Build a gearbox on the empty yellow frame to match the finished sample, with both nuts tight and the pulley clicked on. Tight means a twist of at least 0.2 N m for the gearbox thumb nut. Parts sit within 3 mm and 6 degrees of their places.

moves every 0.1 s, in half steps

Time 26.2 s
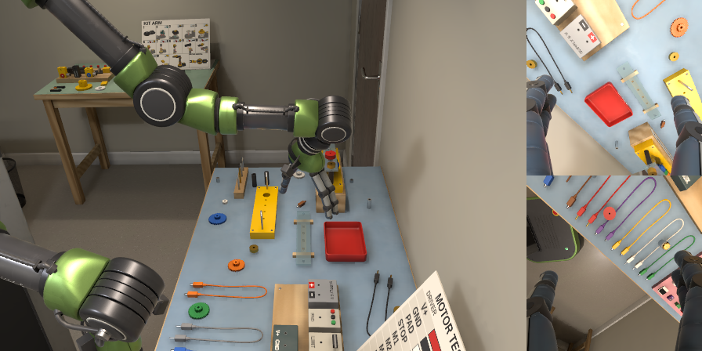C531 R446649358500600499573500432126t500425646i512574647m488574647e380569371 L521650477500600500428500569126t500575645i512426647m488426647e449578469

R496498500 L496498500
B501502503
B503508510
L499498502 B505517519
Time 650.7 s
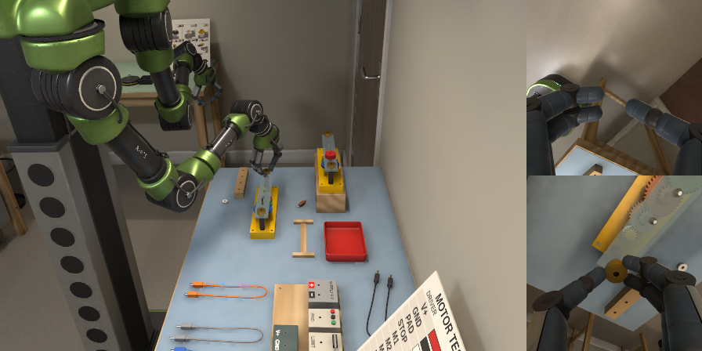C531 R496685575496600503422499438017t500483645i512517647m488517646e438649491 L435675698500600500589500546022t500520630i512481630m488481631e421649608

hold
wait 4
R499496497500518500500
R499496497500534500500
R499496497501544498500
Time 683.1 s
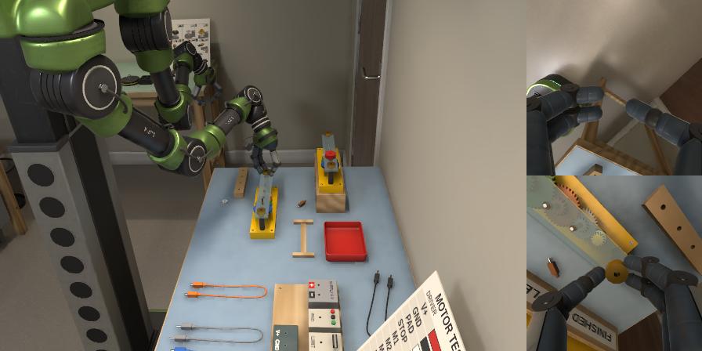C531 R496685574500600500426499567021t500481646i512520647m488519647e443636510 L435675698500600500589500546022t500520630i512481630m488481631e421649608

R499498497500454500500t500494500i500505500m500505500
R499498497500454500500m500503500
R498498499501454498500i500502500
R496500498501454498500
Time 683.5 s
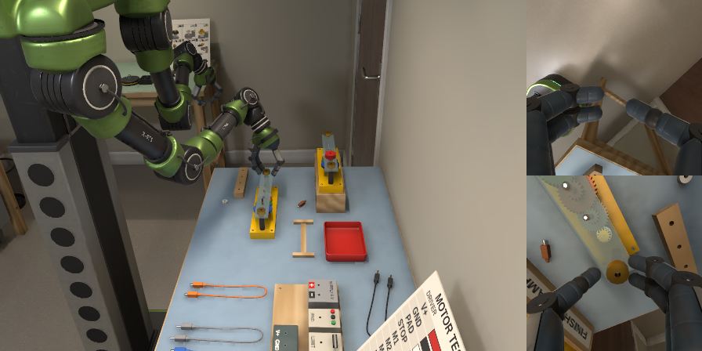C531 R497685574499600500410499544031t500476646i512524647m488523647e441639506 L435675698500600500589500546022t500520630i512481630m488481631e421649608

R498498499501454498500
R498498499500454500500
R498498499500454500500
R498498499500454500500
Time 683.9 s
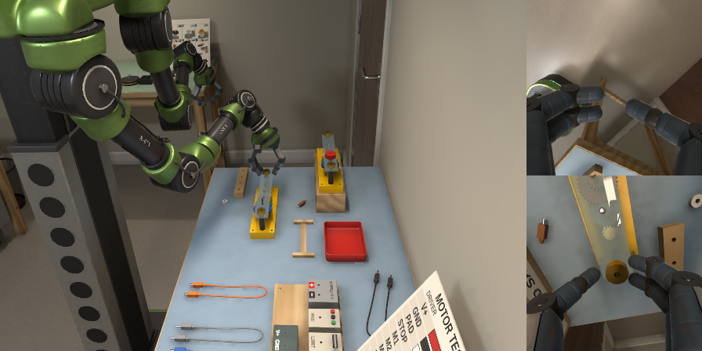C531 R497685574500600500401500517031t500475646i512524647m488523647e439643502 L435675698500600500589500546022t500520630i512481630m488481631e421649608

R498498499502456501500
R498498499502456501500
R499498497502456501500
R498498499501454498500
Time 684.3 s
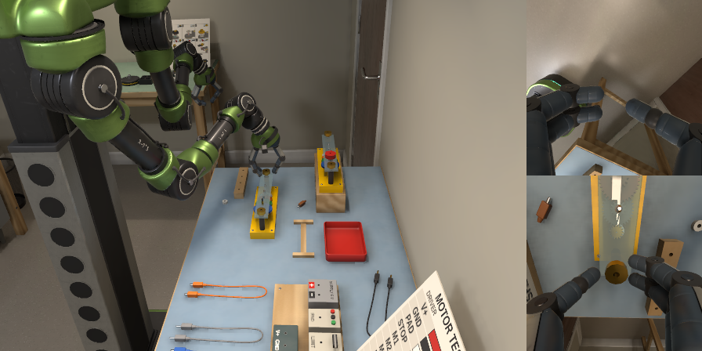C531 R496685575499600500401499490031t500475646i512524647m488523647e438645498 L435675698500600500589500546022t500520630i512481630m488481631e421649608

R498498499501454498500
R498498499501454498500
R498498499502456501500
R498498499502456501500
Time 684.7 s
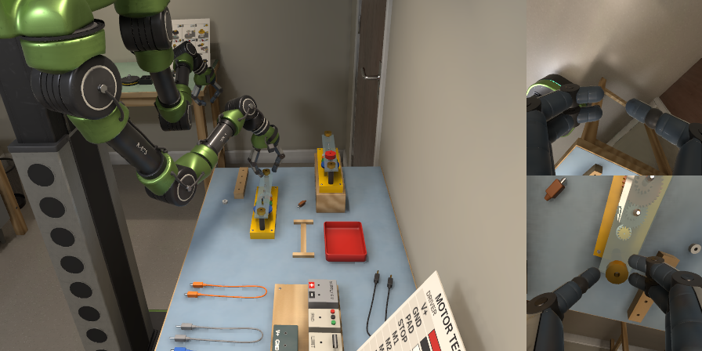C531 R497685575500600500407500463031t500475646i512524647m488523647e438647495 L435675698500600500589500546022t500520630i512481630m488481631e421649608

R498498499500454500500
R498498499500454500500
R498498499500458500500
R498498499502470501500
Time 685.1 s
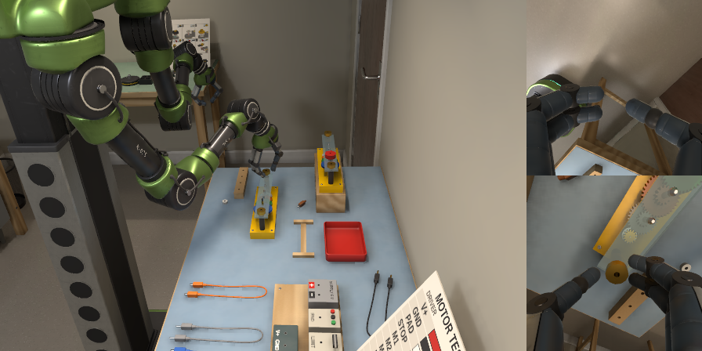C531 R496685575499600499420499439031t500475646i512524647m488523647e438648493 L435675698500600500589500546022t500520630i512481630m488481631e421649608

hold
hold
hold
hold
Rt500505500i500494500m500494500
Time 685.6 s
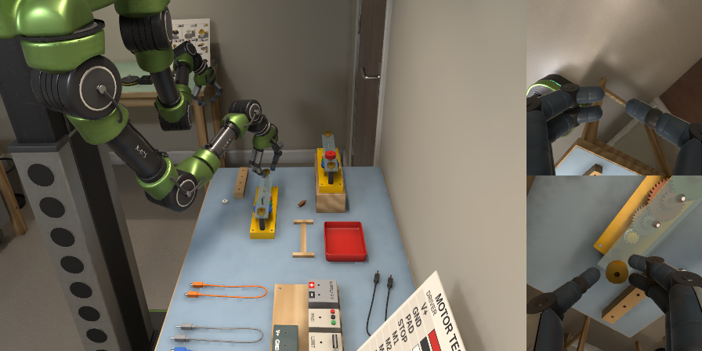C531 R496685575499600500425499434031t500475646i512524647m488523647e438648492 L435675698500600500589500546022t500520630i512481630m488481631e421649608

hold
Rt500505500i500494500m500494500
Rt500505500i500494500m500494500
Rt500505500i500498499m500499499
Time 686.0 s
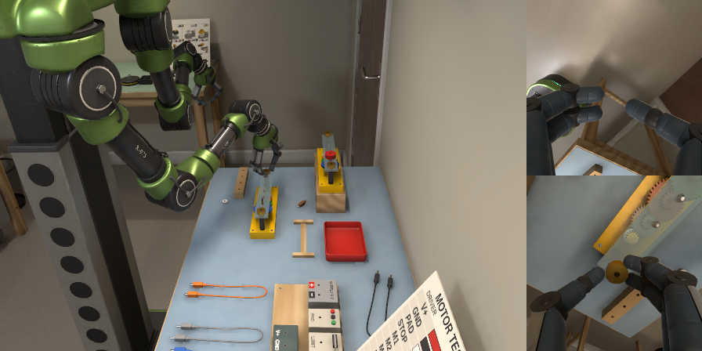C531 R496685575499600500425499434020t500481646i512518647m488519647e438648492 L435675698500600500589500546022t500520630i512481630m488481631e421649608

Rt500505500i500499499m500500499
Rt500502499i500496499m500496499
Rt500505498i500493498m500492498
Rt500507496i500490497m500489497
hold
Rt500508497m500491497
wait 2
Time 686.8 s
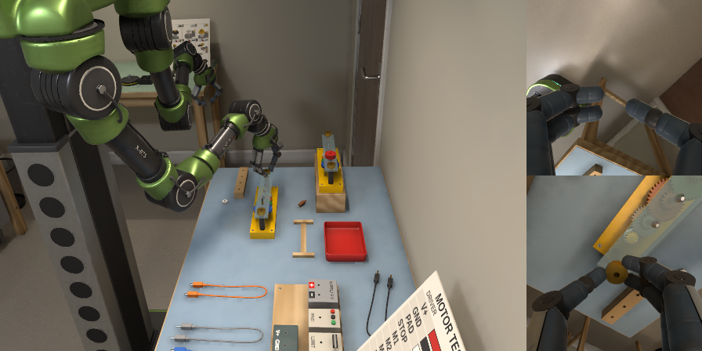C531 R496685575499600500425499434017t500483645i512517647m488517647e438648492 L435675698500600500589500546022t500520630i512481630m488481631e421649608

R498498499501516498500
R498498499501530498500
R498500499500542500500
R498500499500544500500
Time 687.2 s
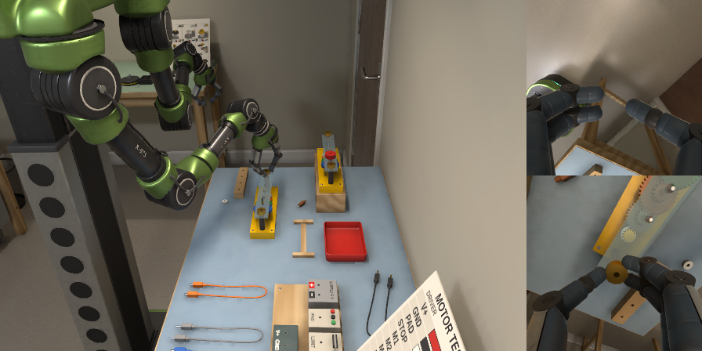C531 R496685575499600500414499448017t500483645i512517647m488517647e438648493 L435675698500600500589500546022t500520630i512481630m488481631e421649608

R498500499500546500500
R498500499498546499500
R498500499500546500500
R498500499500546500500
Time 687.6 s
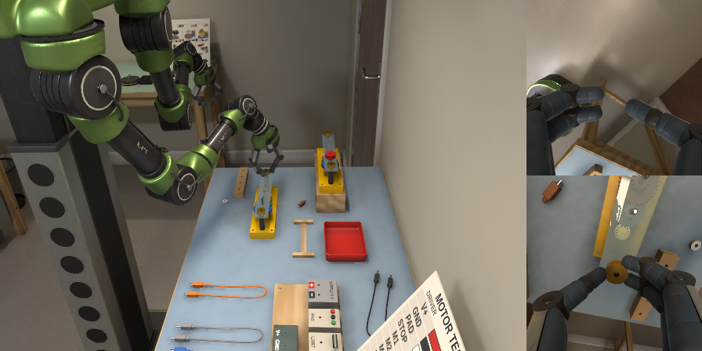C531 R496685575499600500404499473017t500483645i512517647m488517647e438647496 L435675698500600500589500546022t500520630i512481630m488481631e421649608

R499500497501546498500
R499500497498548499500
R499500497498548499500
R499500497500546500500
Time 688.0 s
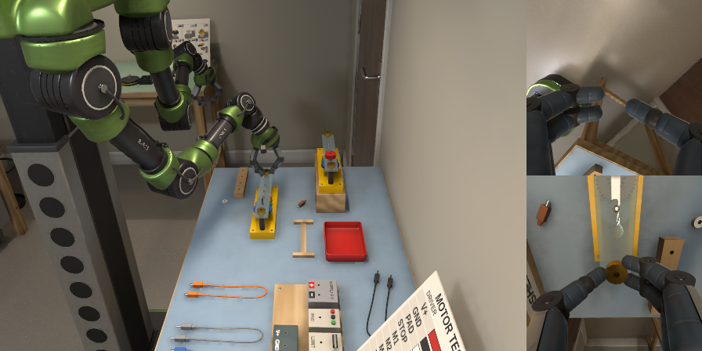C531 R496685575499600500400499501017t500483645i512517647m488517647e438644499 L435675698500600500589500546022t500520630i512481630m488481631e421649608

R499500497500546500500
R499500497500546500500
R499500497498546499500
R499500497498546499500
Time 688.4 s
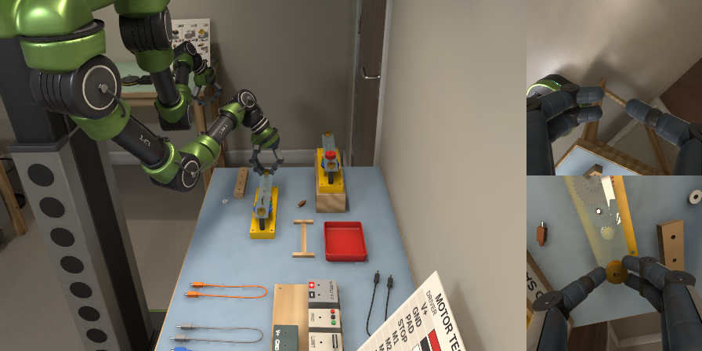C531 R496685574499600500404499528017t500483645i512517647m488517647e440642503 L435675698500600500589500546022t500520630i512481630m488481631e421649608

R499500497498546499500
R497500497500548500500
R497500497500548500500
R497500497500546500500
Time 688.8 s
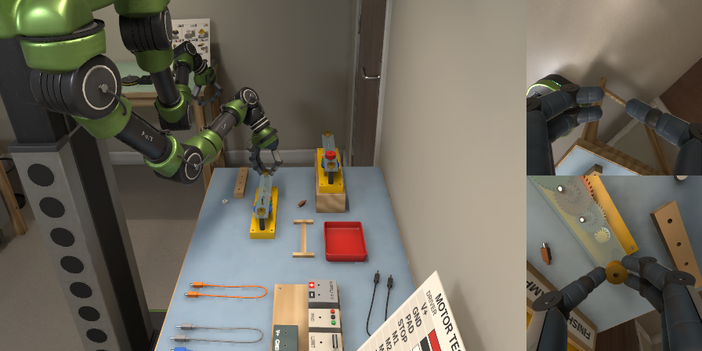C531 R496685574500600501415499553017t500483645i512517647m488517647e441639507 L435675698500600500589500546022t500520630i512481630m488481631e421649608

R497500497500546500500
R497500497500546500500
R497500497500546500500
R497500497498544499500
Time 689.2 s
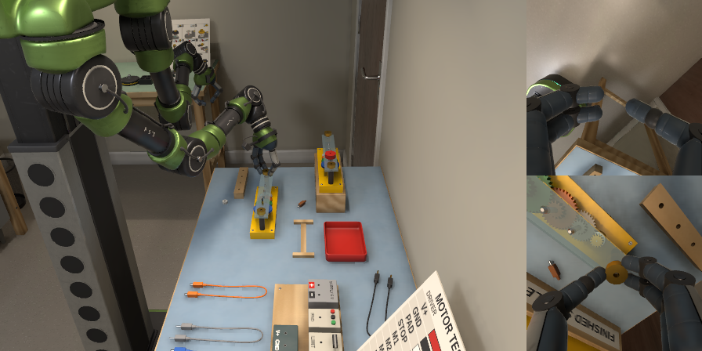C531 R496685574500600501433499574017t500483645i512517647m488517647e444635510 L435675698500600500589500546022t500520630i512481630m488481631e421649608

R497500497498530499500
hold
hold
hold
hold
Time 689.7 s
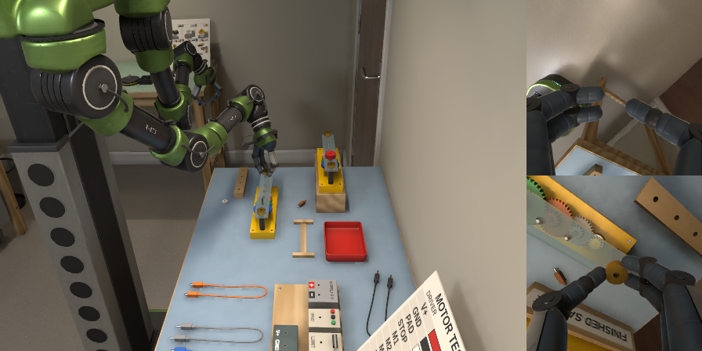C531 R496685574500600500441500581017t500483645i512517647m488517647e445633512 L435675698500600500589500546022t500520630i512481630m488481631e421649608

R499500497500484500500t500504499i500496499m500496499
R499500497500470500500t500499500i500499500m500499500
R499500497500458500500t500498500i500501500m500502500
R499500497500454500500t500497500i500503500m500503500
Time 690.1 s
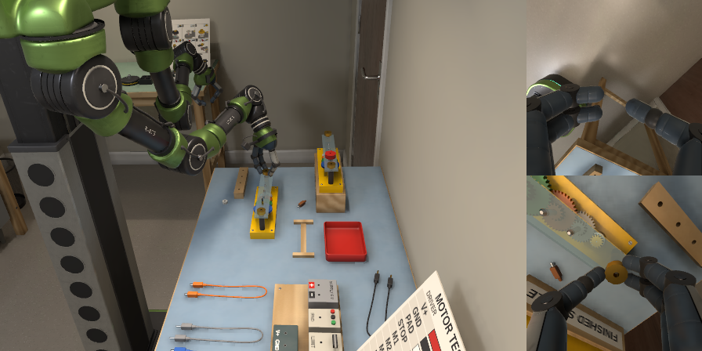C531 R496685574500600500431500572019t500482645i512518647m488518647e444635510 L435675698500600500589500546022t500520630i512481630m488481631e421649608

R501500498500452500500t500497500i500504500m500504500
R501498498500454500500t500495500i500505500m500505500
R498498499500454500500
R498498499502454501500
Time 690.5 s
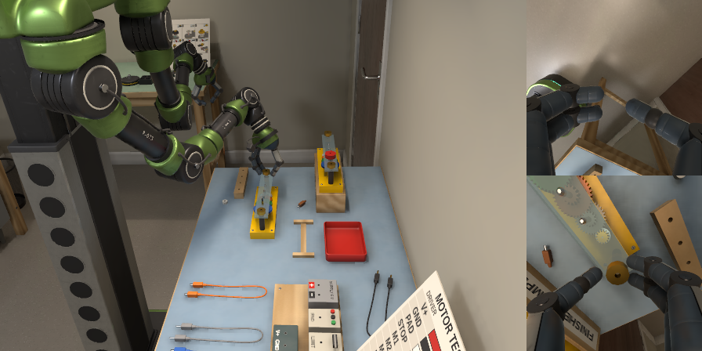C531 R496685574499600500413500550029t500477645i512523647m488523647e442638507 L435675698500600500589500546022t500520630i512481630m488481631e421649608

R498498499502454501500
R498498499501454498500t500499500
R498500499501454498500
R498500499500454500500
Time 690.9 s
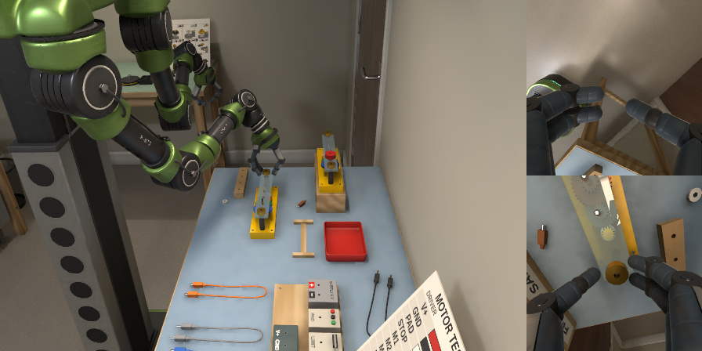C531 R496686574499600500403499524031t500476645i512524647m488524647e440642503 L435675698500600500589500546022t500520630i512481630m488481631e421649608

R499500497500456500500
R500498500502456501500
R500498500502454501500
R498498499502454501500
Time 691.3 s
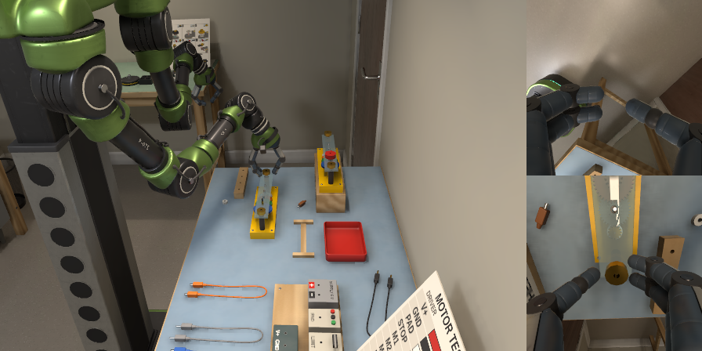C531 R496686575499600500400499497031t500475645i512524647m488524647e439644499 L435675698500600500589500546022t500520630i512481630m488481631e421649608

R499498497501454498500
R499498497501456498500
R498498499500456500500
R497498501502454501500
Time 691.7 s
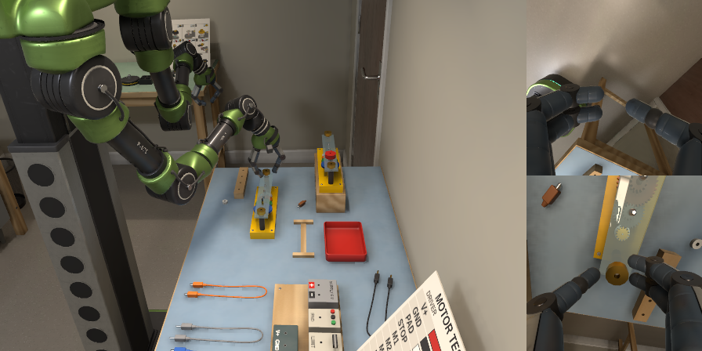C531 R497686575499600500404499473031t500475645i512524647m488524647e438647496 L435675698500600500589500546022t500520630i512481630m488481631e421649608

R497500501502454501500
R498500499502454501500
R498498499500456500500
R496498498500458500500
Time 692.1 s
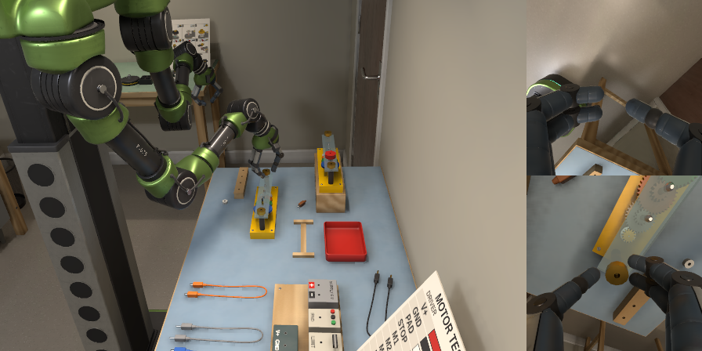C531 R496686575499600499417499445031t500475645i512524647m488524647e438648493 L435675698500600500589500546022t500520630i512481630m488481631e421649608

R496498498503470499500
hold
hold
hold
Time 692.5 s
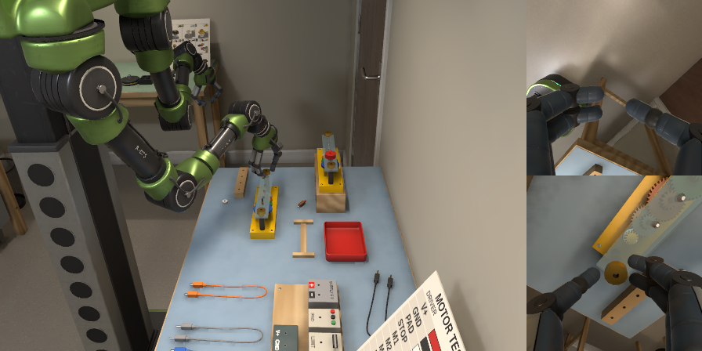C531 R496686575499600500425499434031t500475645i512524647m488524647e438649492 L435675698500600500589500546022t500520630i512481630m488481631e421649608

R498498499500500500500
hold
Rt500505500i500494499m500494499
hold
Ri500494500m500494500
Rt500505500i500495500m500495500
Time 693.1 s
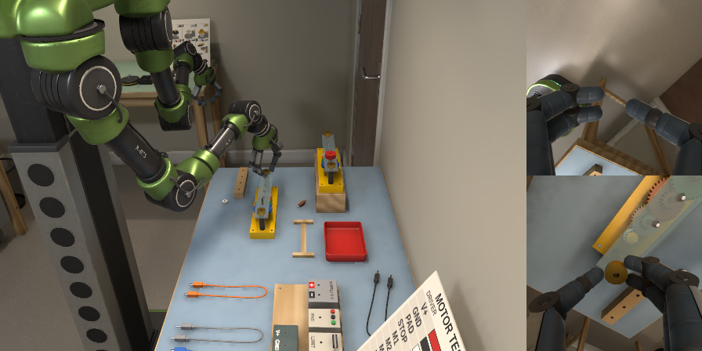C531 R496686575499600500425499434021t500480645i512518647m488519647e438649492 L435675698500600500589500546022t500520630i512481630m488481631e421649608

Ri500495500m500496500
Rt500505500i500501500m500499500
Rt500502499i500497499m500498499
Rt500505498i500494498m500495498
Rt500507496i500491497m500492497
Rt500507497
Rt500508497
Rm500493498
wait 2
R501498498500516500500
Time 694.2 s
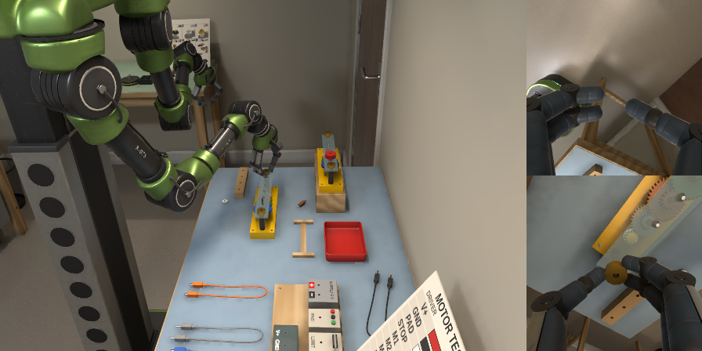C531 R496686575499600500425499434017t500483645i512517647m488517646e438649492 L435675698500600500589500546022t500520630i512481630m488481631e421649608

R501498498500530500500
R501498498500542500500
R499498497500544500500
R499498497500546500500
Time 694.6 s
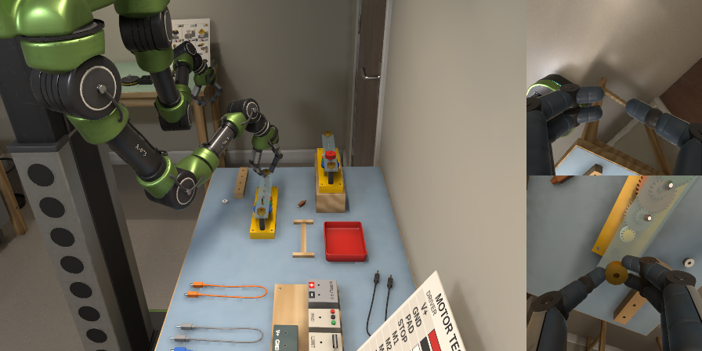C531 R496686575498600500413499451017t500483645i512517647m488517646e438648493 L435675698500600500589500546022t500520630i512481630m488481631e421649608

R499498497498546499500
R499498497498546499500
R501498498499546497500
R499498497501546498500
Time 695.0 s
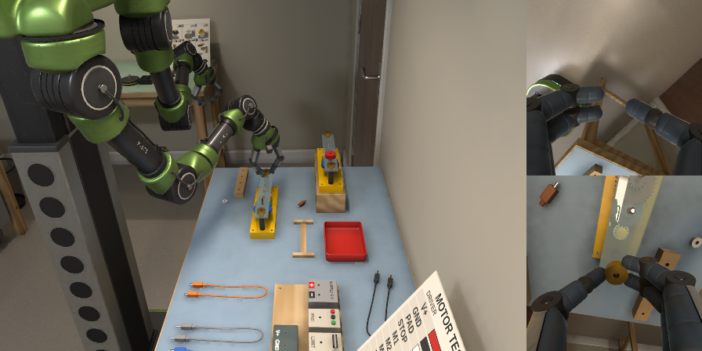C531 R496686575499600500403499477017t500483645i512517647m488517646e438646497 L435675698500600500589500546022t500520630i512481630m488481631e421649608

R499498497501546498500
R499498497500546500500
R501498498500546500500
R501498498500546500500
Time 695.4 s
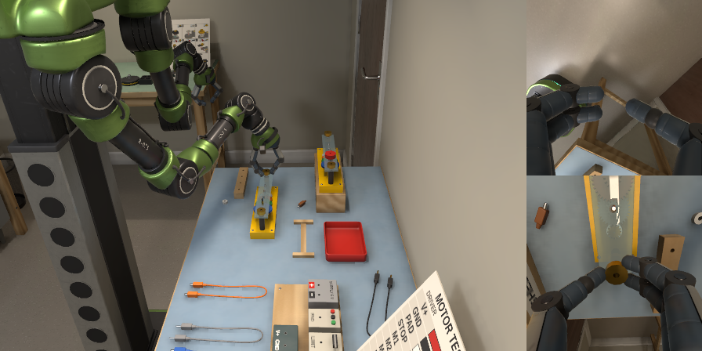C531 R496686575499600501400499505017t500483645i512517647m488517646e439644500 L435675698500600500589500546022t500520630i512481630m488481631e421649608

R501498498500544500500
R499498497498544499500
R499498497498546499500
R499498497500546500500
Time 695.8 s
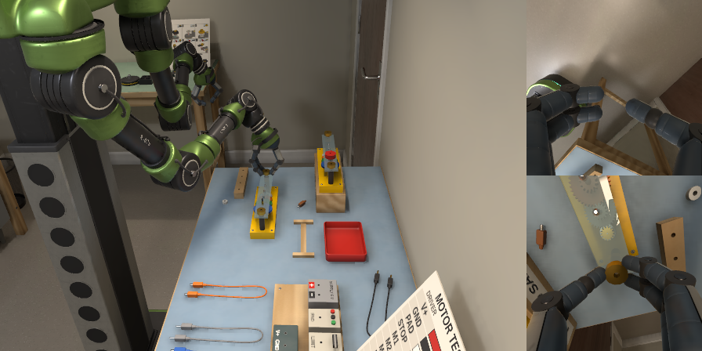C531 R496686574499600501405499532017t500483645i512517647m488517647e440641504 L435675698500600500589500546022t500520630i512481630m488481631e421649608

R499498497500546500500
R499498497500546500500
R501498498500546500500
R501498498500546500500
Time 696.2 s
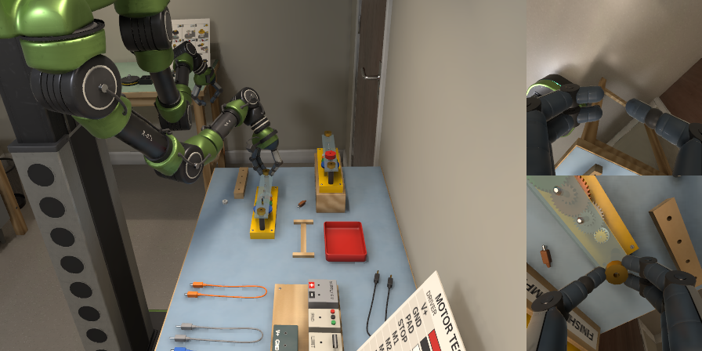C531 R496686574499600501418499557017t500483645i512517647m488517647e442638508 L435675698500600500589500546022t500520630i512481630m488481631e421649608

R501500498500544500500
R499500497500544500500
R499500497500542500500
R501498498500530500500
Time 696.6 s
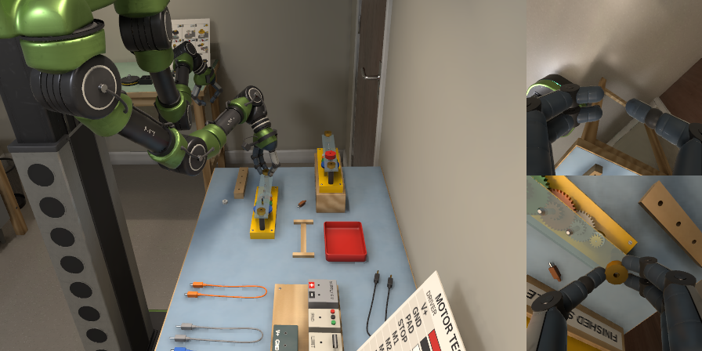C531 R496686574500600501435499576017t500483645i512517647m488517647e444634511 L435675698500600500589500546022t500520630i512481630m488481631e421649608

R501498498500516500500
hold
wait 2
R499498497
hold
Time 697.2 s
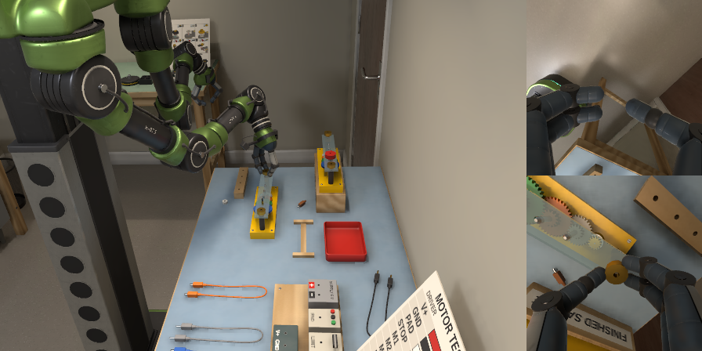C531 R496686574500600501441499581017t500483645i512517647m488517647e445633512 L435675698500600500589500546022t500520630i512481630m488481631e421649608

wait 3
Rt500506498
hold
hold
R499498497500484500500t500504499i500494498m500494498
R501500498500470500500t500501500i500498500m500498500
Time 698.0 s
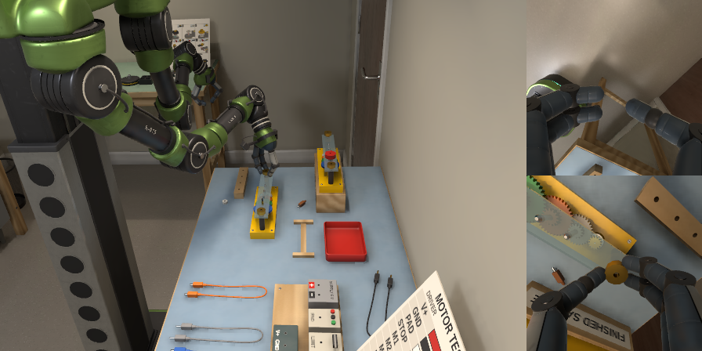C531 R496686574500600501438499578017t500483645i512517647m488517647e445633512 L435675698500600500589500546022t500520630i512481630m488481631e421649608

R501500498500458500500t500499500i500501500m500501500
R501500498500454500500t500498500i500502500m500503500
R499500497500452500500t500497500i500503500m500504500
R498498499500454500500t500495500i500504500m500505500
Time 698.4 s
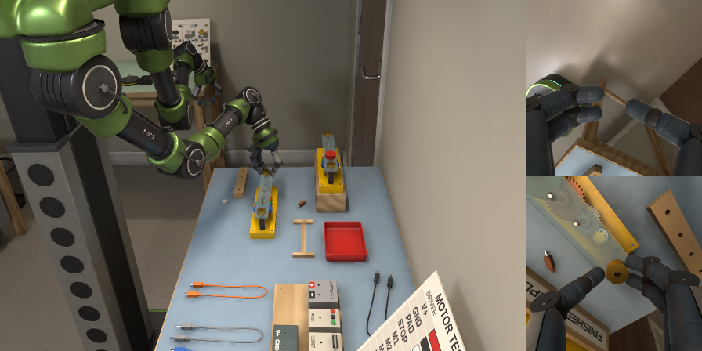C531 R497686574499600501419499559023t500480645i512521647m488520647e443637509 L435675698500600500589500546022t500520630i512481630m488481631e421649608

R498498499500454500500i500503499
R498496499500454500500t500497500
R498500499500454500500
R500498500501454498500t500499500
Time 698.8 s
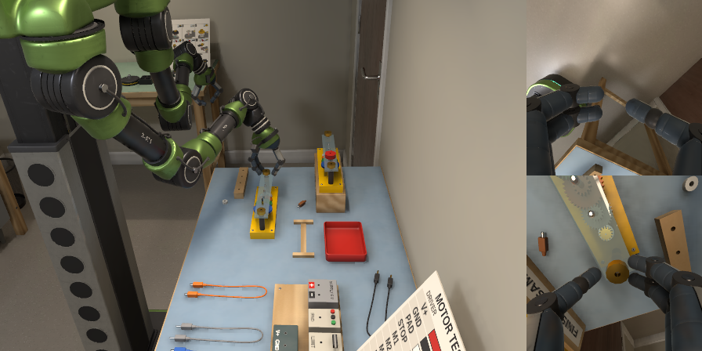C531 R497686574499600500406499534030t500477645i512524646m488523647e441640505 L435675698500600500589500546022t500520630i512481630m488481631e421649608

R498500499501454498500
R498498499501454498500
R497498497500454500500
R498498499500456500500
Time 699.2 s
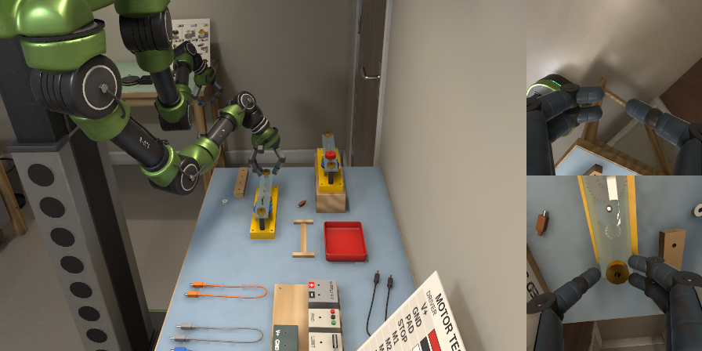C531 R497686575499600500401499510030t500476645i512524646m488523647e439643501 L435675698500600500589500546022t500520630i512481630m488481631e421649608

R498498499500456500500t500499500
R498498499500456500500
R499496497503454499500
R499498497503454499500
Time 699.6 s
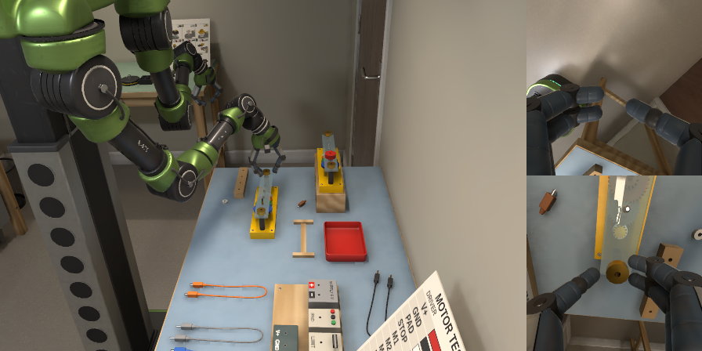C531 R497685575499600500402499480031t500475645i512524646m488523647e438645498 L435675698500600500589500546022t500520630i512481630m488481631e421649608

R497500497501454498500
R496498500500454500500
R496498500500454500500
R497496501502456501500
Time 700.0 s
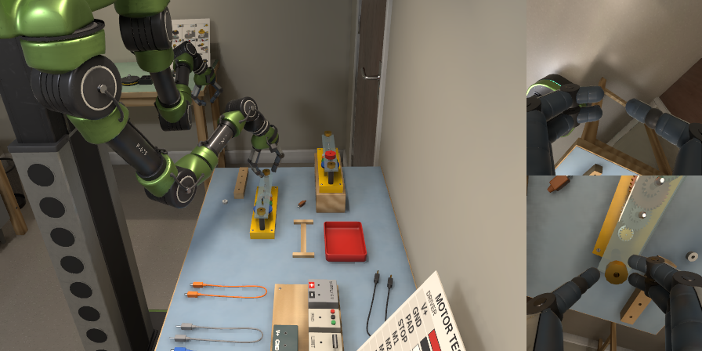C531 R496685575500600499410499457031t500475645i512524646m488523647e438647494 L435675698500600500589500546022t500520630i512481630m488481631e421649608

R499498497502456501500
R499498497500458500500
R499498497500470500500
hold
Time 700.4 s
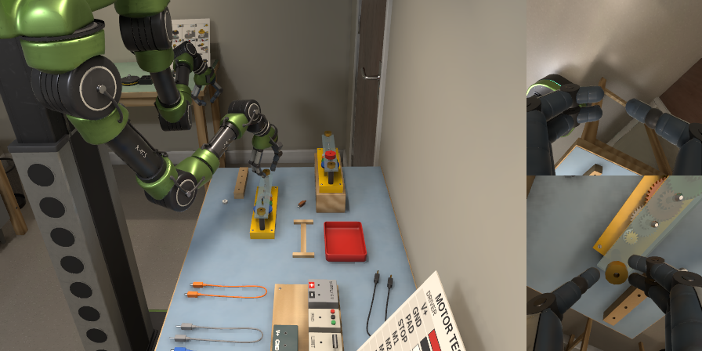C531 R496685575500600499424499435031t500475645i512524646m488523647e438648492 L435675698500600500589500546022t500520630i512481630m488481631e421649608

hold
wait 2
Rt500504500i500496500m500495500
hold
Rt500504500i500496500m500495500
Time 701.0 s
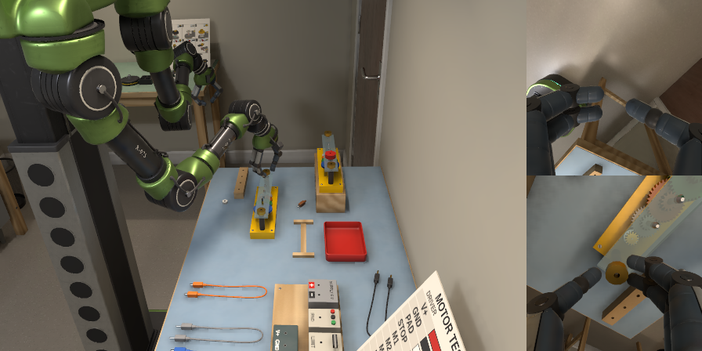C531 R497685575499600500424499435026t500478645i512521646m488520647e438648492 L435675698500600500589500546022t500520630i512481630m488481631e421649608

Rt500504500i500496500m500494499
Rt500504500i500496500m500499499
Rt500504500i500496500
Rt500504500i500496500
Rt500501500i500499500m500498500
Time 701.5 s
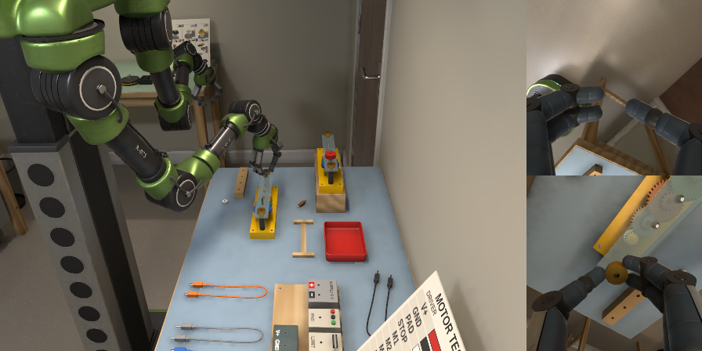C531 R496685575499600500424499435018t500483645i512517647m488519647e438648492 L435675698500600500589500546022t500520630i512481630m488481631e421649608

Rt500504499i500497499m500494499
Rt500507497i500494498m500492498
hold
Rt500508497i500493498m500492498
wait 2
R498498499501514498500
R498498499501530498500
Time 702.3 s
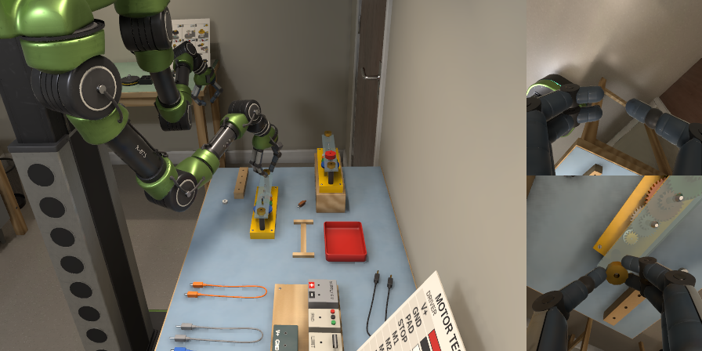C531 R496685575500600500422499438017t500483645i512517646m488518647e438648492 L435675698500600500589500546022t500520630i512481630m488481631e421649608

R498498499500540500500
R498498499500544500500
R500498500500546500500
R498498499501546498500
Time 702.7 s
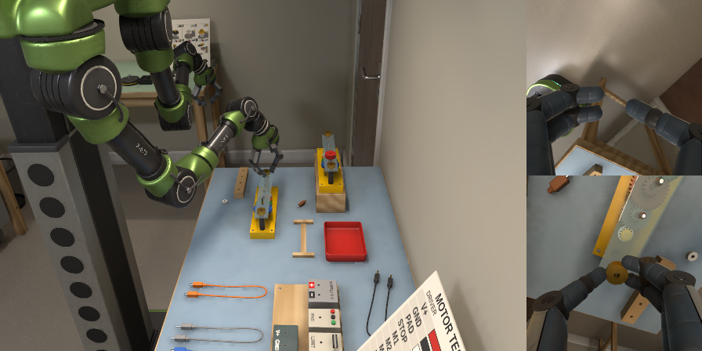C531 R497685575499600500410499457017t500483645i512517647m488518647e438647494 L435675698500600500589500546022t500520630i512481630m488481631e421649608

R498498499501546498500
R499498497501546498500
R499498497500546500500
R499498497500546500500
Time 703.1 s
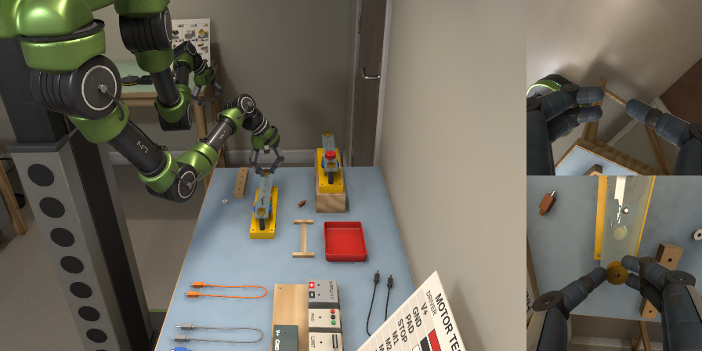C531 R496685574499600500401499487017t500483645i512517647m488518647e438646497 L435675698500600500589500546022t500520630i512481630m488481631e421649608

R498498499500546500500
R498500499501546498500
R498500499501546498500
R501500498500546500500
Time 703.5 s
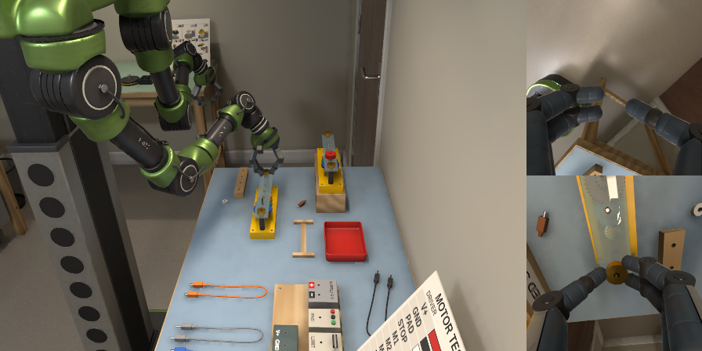C531 R496685574500600501401500515017t500483645i512517647m488518647e439644501 L435675698500600500589500546022t500520630i512481630m488481631e421649608

R501500498500546500500
R501500498500546500500
R499500497500546500500
R499500497500546500500
